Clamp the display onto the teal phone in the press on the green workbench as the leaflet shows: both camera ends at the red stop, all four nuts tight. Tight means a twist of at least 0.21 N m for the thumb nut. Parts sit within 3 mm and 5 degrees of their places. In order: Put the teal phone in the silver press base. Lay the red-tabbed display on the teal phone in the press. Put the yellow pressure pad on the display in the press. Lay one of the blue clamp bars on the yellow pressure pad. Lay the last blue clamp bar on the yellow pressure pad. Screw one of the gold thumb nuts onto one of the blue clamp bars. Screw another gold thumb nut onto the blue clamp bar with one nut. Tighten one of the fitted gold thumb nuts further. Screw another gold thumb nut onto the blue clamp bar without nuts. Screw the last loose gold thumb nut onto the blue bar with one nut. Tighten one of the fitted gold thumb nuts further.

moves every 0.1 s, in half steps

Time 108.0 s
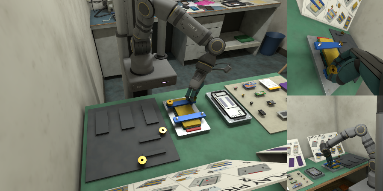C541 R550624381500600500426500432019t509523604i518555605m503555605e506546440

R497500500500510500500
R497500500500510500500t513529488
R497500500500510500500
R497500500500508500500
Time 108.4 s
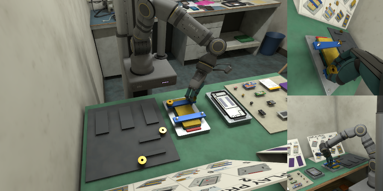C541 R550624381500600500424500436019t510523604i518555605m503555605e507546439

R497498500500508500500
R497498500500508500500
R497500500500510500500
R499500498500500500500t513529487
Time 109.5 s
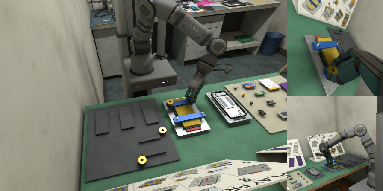C541 R550624381500600500423500436019t510523604i518555605m503555605e507547439

R497496500t500499500i500501500m500501500
Rt501499500i499502500m500502500
Rt501499500i500502500m500502500
Rt501495500i500505500m500505500
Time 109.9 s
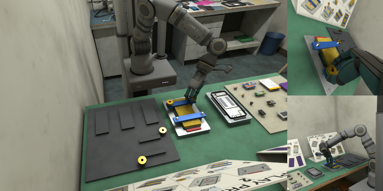C541 R550624381500600500422500437024t510521604i518557605m503557605e507547439

R499498498t502493500i500508500m500506500
Rt503494500i500506500
Rt502498500i500502500
R499496498
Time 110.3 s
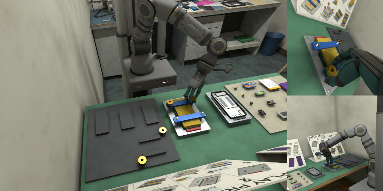C541 R550623381500600500422500437036t512514604i518564605m503563605e507547439

R493482498500498500500
R486466493500492500500t500501500
R479466491500480500500i500499500
R475474489500466500500t500502500i500498500m500499500
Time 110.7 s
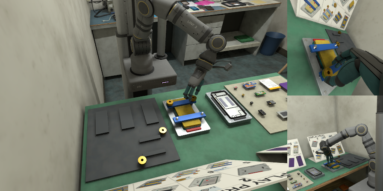C541 R548620381500600500425500434035t512515604i518563605m503563605e505545441

R470484486500456500500t501505500i500497500m500498500
R466490484500450500500t500502500i500498500
R463494484500448500500t501506499i500496499m500498499
R460498484500448500500t500501500i500499500m500499500
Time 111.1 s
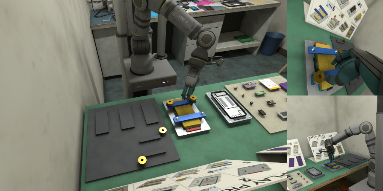C541 R543618378500600500444500417029t513519604i518560605m503561605e501541450

R460500484500448500500t500503500i500498500m500499500
R460500484500448500500t500499501i500500501
R466504484500450500500t500503500i500498500m500499500
R470510486500454500500t500499500i500501500
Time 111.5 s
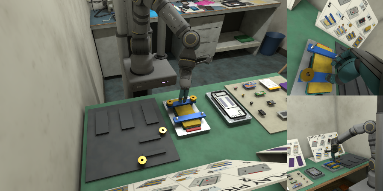C541 R537618376500600500470500405026t513521605i518559605m503560605e499538458

R474524488500466500500i500501500
R479534491i500501500
R486532493
hold
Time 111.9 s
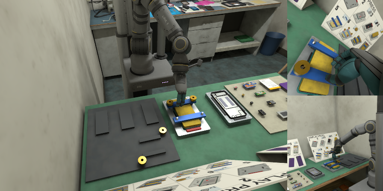C541 R534622374499600500484500401027t513520604i518559605m503559605e498538459

hold
hold
hold
R481500511
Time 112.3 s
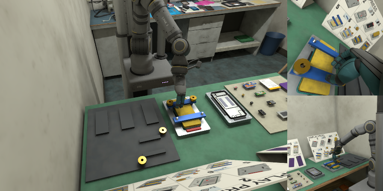C541 R534623374500600500484500401027t513520604i518559605m503559605e498538458

R460500521
R433500525
R417500523
R416500508m500499500
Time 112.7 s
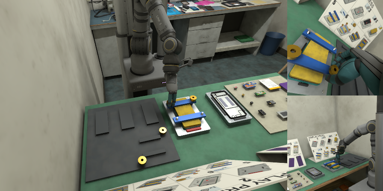C541 R524623377500600500485500401030t513520604i519562606m504564606e498537466

R425502495m499494499
R461500475i499495499
R502500456m500499500
R542500457
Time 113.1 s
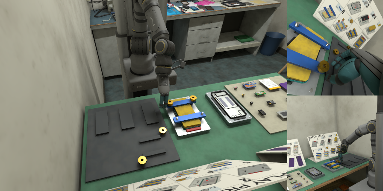C541 R518624375500600500485500401027t513520604i518559605m503559605e498537465

R568500469
R580498495499500498500
R579498517t509503501
R553498529t515506502
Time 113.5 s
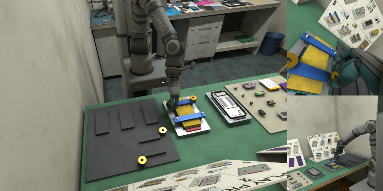C541 R530623373500600500485500401031t508515605i518559605m503559605e497538459

R505500530t516509500
R452500530t504503500
R424498525t500500499
R417500513t497499500
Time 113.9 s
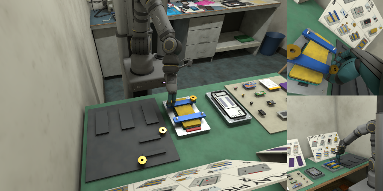C541 R526624377500600500485500401028t515520604i518559605m504563606e498537466

R426500497
R461500475
R502498456
R544500455
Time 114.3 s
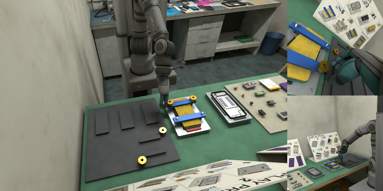C541 R519624374500600500484500401027t513519604i518559605m503559605e497537466

R568500469
R579500494
R578498515t509505501
R549498527t515509501
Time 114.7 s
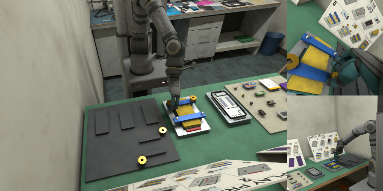C541 R530624373500600500485500401031t509516605i518559605m503559605e497538459

R501500533t510509500
R452500533t502502500
R424498525t499500500
R417500510
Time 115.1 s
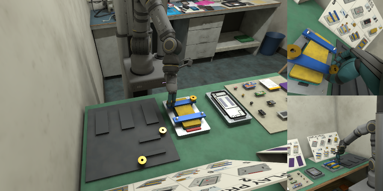C541 R525623377501600499485500401030t514520605i519562605m504563606e498537466

R428500498t499497500i500502501m499497499
R479500491i499498500
R530500485
R544502487m500501500
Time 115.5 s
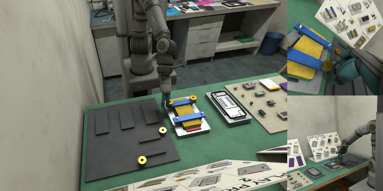C541 R521624376500600500485500401030t513518605i518561606m503561605e498537467

R532502491
hold
hold
hold
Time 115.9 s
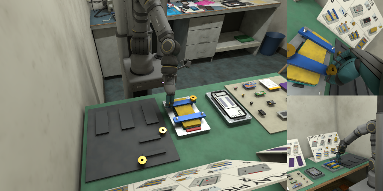C541 R524624376500600500484500401031t513518605i518561606m503561605e498538464

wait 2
Rt500504500i500496500m500497500
Rt500506500i500494500m500494500
hold
Rt500505500i500494500m500494500
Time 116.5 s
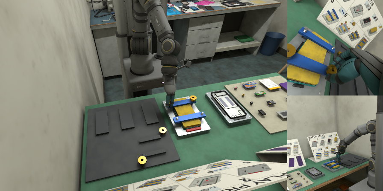C541 R524624376500600500484500401024t513521605i518558606m503558606e498538464

Rt500500499i500499500m500494500
R500500500500506500500t500501499i500497499m500499499
R500500500500514500500t501512496i499490497m501497498
R500500500500518500500t502523493i499484495m501494497
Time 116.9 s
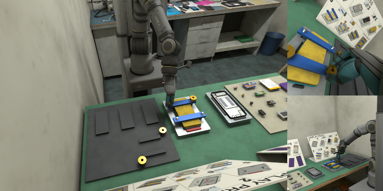C541 R524624376500600500482500402021t513522604i518557606m503555605e498538464

R500500500500522500500t503529489i499480493m501491496
R499498498500522500500t503529488i499479492m500490496
R499498498500522500500
R499498498500522500500t505528488
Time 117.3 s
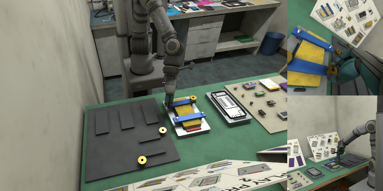C541 R524624376500600500470500405018t511524604i519555606m503554605e498538462

R499498498500522500500
R499498498500522500500
R499498498500522500500
R499498498500522500500
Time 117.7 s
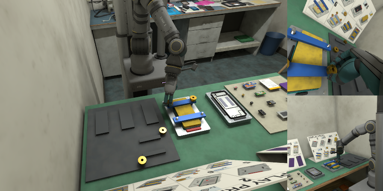C541 R524624376500600500459500409018t509524604i519555605m503554605e498538460

R499498498500522500500t509528488
R499498498500522500500
R497498500500522500500
R497500500500522500500t511528488
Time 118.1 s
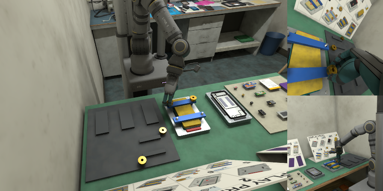C541 R524624376500600500450500413017t508524604i520554605m503554605e498539457

R497498500502522499500
R497498500502518499500
R499498498500514500500t512529488
R499498498500510500500
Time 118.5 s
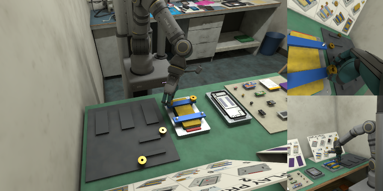C541 R524624376500600500440500420017t509524604i520554605m503554605e498539455

R499498498500508500500
R499500498500508500500t513529487
R499500498500508500500
R499498498500510500500
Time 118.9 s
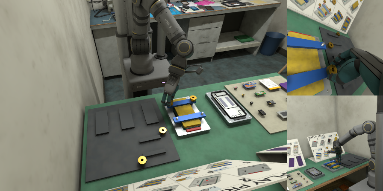C541 R524624376500600500437500422018t509524604i520554605m503554605e498539454

hold
R499498498500508500500t514529487i497480492
R499498498500508500500
R499500498500510500500
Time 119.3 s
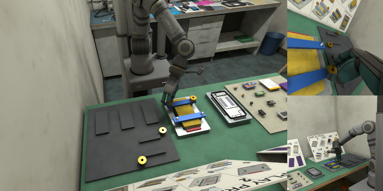C541 R524624376500600500435500424018t510524604i519554605m503554605e499540453

R499500498500510500500
R499498498500508500500
R499498498500508500500e495502488
R499498498500508500500
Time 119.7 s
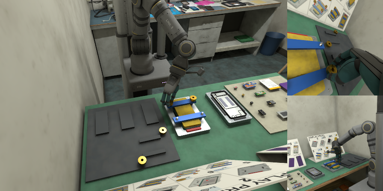C541 R524624376500600500431500427018t511524604i519555605m503554605e499540452

R499500498502510499500
R499500498502510499500
R499498498500510500500t514530487
R499498498500508500500
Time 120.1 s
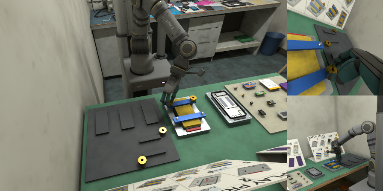C541 R524624376500600500428500430018t511524604i519555605m503553605e498540451

R499500498500508500500
R499500498500508500500
R499500498500508500500
R499500498500510500500
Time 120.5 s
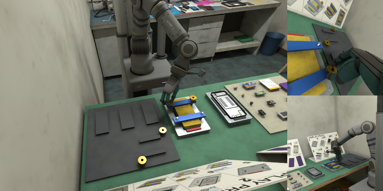C541 R524624376500600500426500433018t512523604i519555606m503553605e498540450

R499498498500510500500
R499498498500514500500
R499498498500518500500
R499500498500522500500
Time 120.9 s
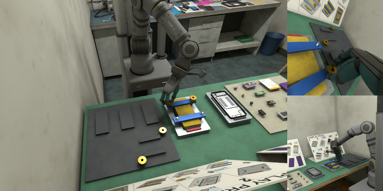C541 R524624376500600500422500438018t512523604i519555606m503553605e498541449

R499500498500522500500
R500500497500518500500
R499500498500514500500
R499500498500498500500
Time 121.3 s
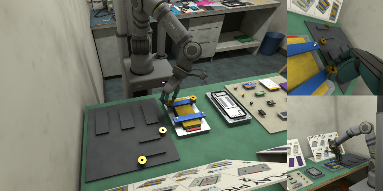C541 R524624376500600500416500445018t512523604i519555605m503553605e499542446

Rt514530486m500492497
hold
hold
hold
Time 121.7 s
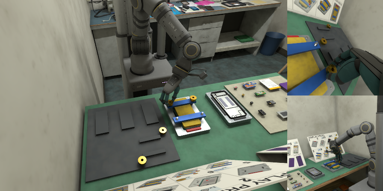C541 R524624376500600500418500443018t513523604i518555606m502553605e499541447

R499498498t510522492i498485495m501495498
Rt503507499i499495499m500499500
R499496498t500499500i500501500m500501500
Rt500499500m500501500
R500496500t501499500i500502500m500502500
Rt501498500i500502500m500503500
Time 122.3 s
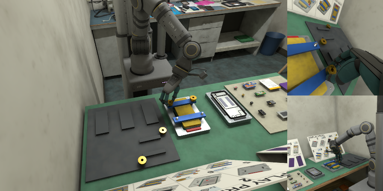C541 R524624376500600500418500443022t511521605i518557606m502555605e499541447

Rt502494500i500506500m500506500
Rt502493500i500507500m500507500
Rt501495500i500505500m501506500
Rt500498500
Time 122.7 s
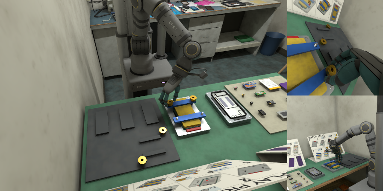C541 R524623376500600500418500443034t513516605i518563606m502561605e499541447

R499496498
R496476493t500501500
R493456485500502500500m500501500
R490454469500516500500
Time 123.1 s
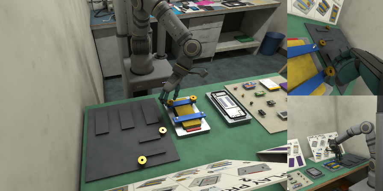C541 R524622375500600500418500443036t513515605i518564606m503563605e499541448

R484464453500532500500t500499500
R478480437502544499500
R474490425500548500500i499501500m500501500
R473496418500550500500
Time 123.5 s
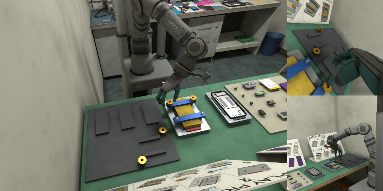C541 R521616366501600500408501461037t513514605i518564606m503564605e499545439

R472500417500552500500t500499500m500501500
R473502418500552500500
R473506421500550500500m500501500
R477518433500542500500
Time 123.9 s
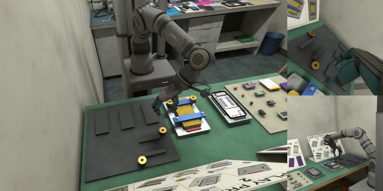C541 R517616353501600500401501489038t513514605i517565606m503565605e502556425

R482534447498534501500
R487548466
R493552482498510501500
R496540493
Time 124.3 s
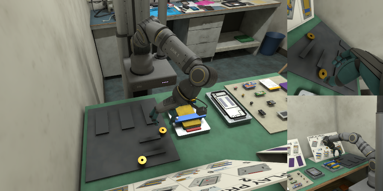C541 R515621347500600500400500503039t513514605i517565606m503566605e505565417

hold
hold
hold
R498500501
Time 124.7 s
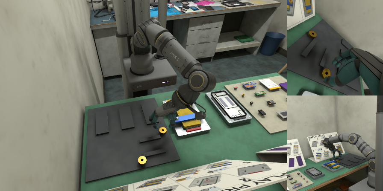C541 R515625346500600500400500504039t513514605i517565606m503566605e505566417

hold
hold
R498512501
R498522501
R498530501
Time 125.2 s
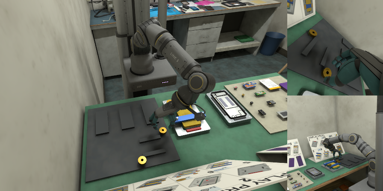C541 R514627347500600500400500504039t513514605i517565606m503566605e505566417

R498530501e494510492
R500528500
R500526500
R500518500
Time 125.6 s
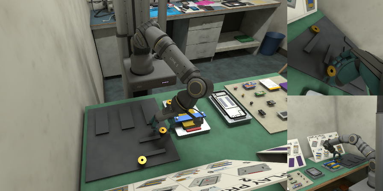C541 R515632347500600500400500504039t513514605i517565606m503566605e504568416

hold
hold
Rt500503500i500495500m500497500
Rt500506500i500493500m500495500
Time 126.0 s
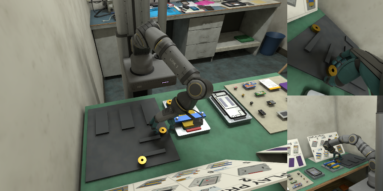C541 R514633347500600500400500504036t513515605i517562606m503564605e504568416

Rm500495500
Rt500505500i500492500m500495500
Rt500505500i500493500m500495500
Rt500505500i500492499m500495500
